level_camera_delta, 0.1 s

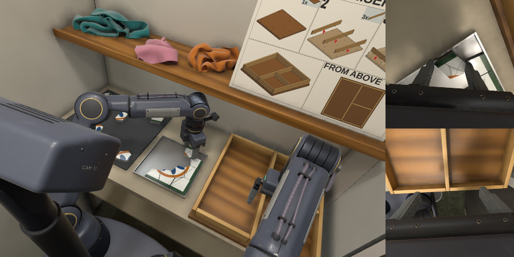R 275 544 277, 0 100 0, 91 0 -41, 110. L 71 686 575, 0 100 0, 44 0 -90, 58. Base. Camera 717, 8 70 71, 99 -12 0

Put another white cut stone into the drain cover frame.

R500500500500500500500 L501500501500500500496
